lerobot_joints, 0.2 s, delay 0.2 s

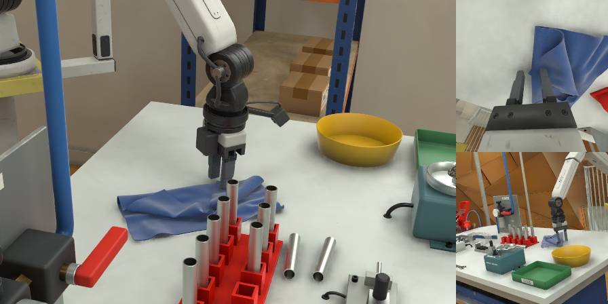R joints -33 45 98 3 40 119, 494 254 918, -7 -1 -100, 100 3 -7, 26. Camera 1230 -190 1374, -77 48 -43, 51 86 4
{"j1.pos": -32.7, "j2.pos": 44.8, "j3.pos": 98.4, "j4.pos": 2.9, "j5.pos": 40.3, "j6.pos": 118.5, "grip.pos": 38}

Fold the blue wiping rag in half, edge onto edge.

{"j1.pos": -32.7, "j2.pos": 44.9, "j3.pos": 98.4, "j4.pos": 2.9, "j5.pos": 40.3, "j6.pos": 118.5, "grip.pos": 30}
